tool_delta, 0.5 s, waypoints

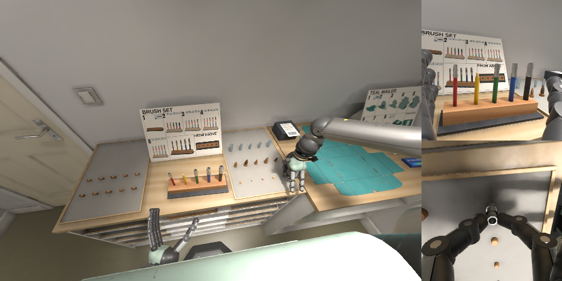R 390 650 359, 0 100 0, 15 0 -99, 8, tips 0 -13 145, 23 94 136, 0 12 147, -23 92 138. L -125 531 123, 19 -31 93, 98 0 -20, 126, tips 0 76 145, 23 -74 147, 0 -74 147, -23 -74 147. Base. Head -8 48. Camera 695, 0 74 67, 100 0 0

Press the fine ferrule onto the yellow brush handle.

R500500490500500500492t500504499i500500500m500494498r500502498 L500500500t500500500i500499500m500500500r500500500 B500500500
